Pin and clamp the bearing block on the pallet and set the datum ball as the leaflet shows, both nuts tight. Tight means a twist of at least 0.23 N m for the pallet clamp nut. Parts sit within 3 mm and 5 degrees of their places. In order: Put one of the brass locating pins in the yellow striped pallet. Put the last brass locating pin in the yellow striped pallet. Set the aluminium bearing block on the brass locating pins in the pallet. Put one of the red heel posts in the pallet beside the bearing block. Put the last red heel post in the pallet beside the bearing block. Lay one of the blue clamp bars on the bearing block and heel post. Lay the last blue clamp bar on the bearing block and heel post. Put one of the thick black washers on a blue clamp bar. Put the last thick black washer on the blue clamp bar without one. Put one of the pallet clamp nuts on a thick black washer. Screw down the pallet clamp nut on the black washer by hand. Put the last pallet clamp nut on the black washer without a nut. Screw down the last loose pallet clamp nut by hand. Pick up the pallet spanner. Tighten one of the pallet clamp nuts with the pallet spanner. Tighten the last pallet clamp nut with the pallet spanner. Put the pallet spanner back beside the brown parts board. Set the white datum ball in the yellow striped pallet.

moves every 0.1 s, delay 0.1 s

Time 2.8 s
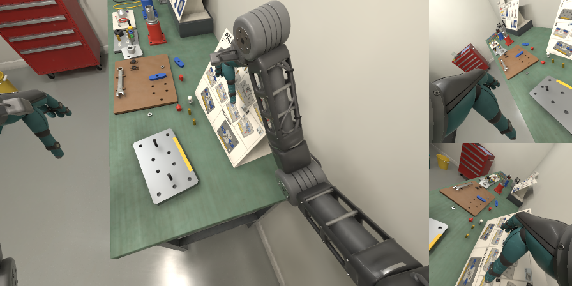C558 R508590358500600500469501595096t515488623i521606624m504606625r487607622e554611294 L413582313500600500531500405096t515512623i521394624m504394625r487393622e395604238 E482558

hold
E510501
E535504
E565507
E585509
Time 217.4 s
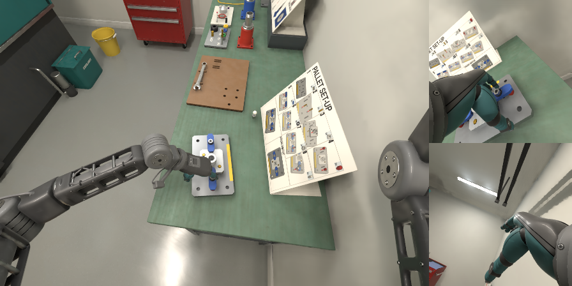C560 R549477343487538592505408538096t515488623i521606624m504606625r487607622e582567278 L487656306500600500400500494057t515501624i516399624m506457574r490460566e385609264 E506560

L492500498i501505501
L491500501i500505501
L492500504i499504500
L494500509i498503500
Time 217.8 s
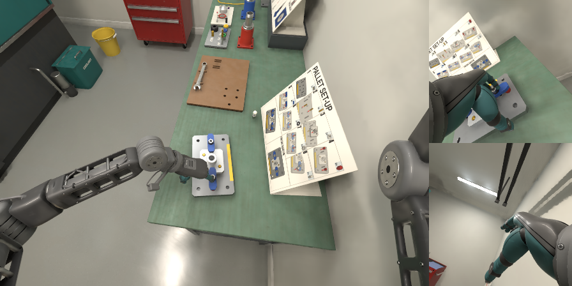C560 R549477343487538592505408538096t515488623i521606624m504606625r487607622e582567278 L483656306501600500400500494054t515501624i517405625m506457574r490460566e382608262 E506560

L497500512
L500500513i497500500
L504500513i497497500e505498507
L508500508i497496500
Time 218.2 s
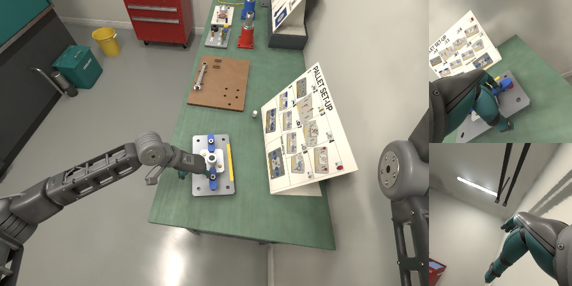C560 R549477343487538592505408538096t515488623i521606624m504606625r487607622e582567278 L483656310500600500400500494052t516501624i515410626m506457574r490460566e383608264 E506560

L510500503i498495499
L510500498i499495499
L509500494i501494499
L507500490
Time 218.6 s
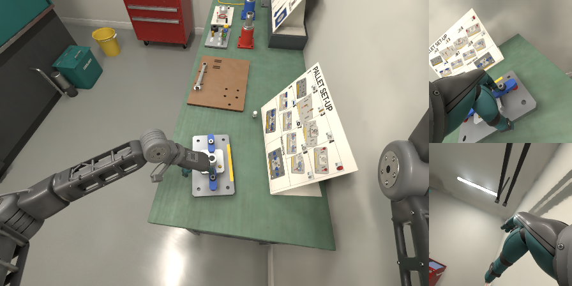C560 R549477343487537592505408538096t515488623i521606624m504606625r487607622e582567278 L486656311500600500400500493053t516501624i512408626m506457574r490460566e386608265 E506560

L505500486i503495499
L501501484i504497500
L496502486i505501501
L492502491i503505501
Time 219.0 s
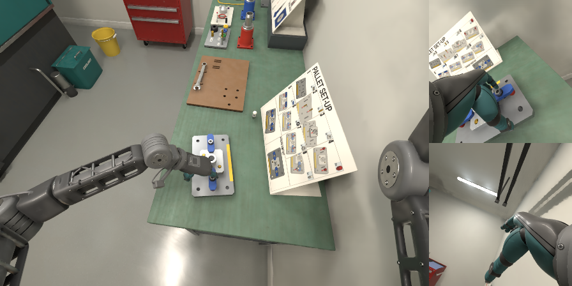C560 R549477343487538592505408538096t515488623i521606624m504606625r487607622e582567278 L487656306501600500400501494057t515501624i515400624m506457574r490460566e384609264 E506560

L491500496i502505501
L489500498i500505501
L488500502i499503500
L486500509i498501500
